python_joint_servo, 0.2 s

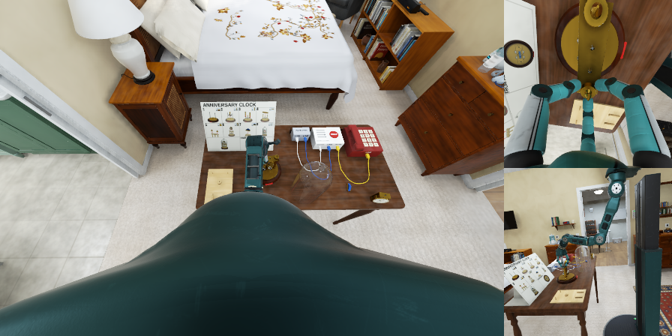R joints 5 17 86 -10 -64 -165, 543 -60 155, 0 -1 -100, -95 32 -1, 27, tips 0 -22 152, 19 11 152, -19 11 153. Torso joints 821. Base. Head -3 62. Camera 94 -3 917, 46 -2 -89, -5 -100 0
arm.servo_j([0.090, 0.300, 1.500, -0.172, -1.117, -2.888])
arm.gripper.move(0.027)
arm.move_thumb(0.000, -0.022, 0.152)
arm.move_index(0.019, 0.011, 0.152)
arm.move_middle(-0.019, 0.011, 0.153)
torso.move(0.821)
base.move(0.000, 0.000, 0.000)
head.move(-0.052, 1.089)

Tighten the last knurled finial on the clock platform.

arm.servo_j([0.079, 0.303, 1.495, -0.222, -1.128, -2.811])
arm.gripper.move(0.018)
arm.move_thumb(0.000, -0.017, 0.152)
arm.move_index(0.015, 0.009, 0.152)
arm.move_middle(-0.014, 0.008, 0.153)
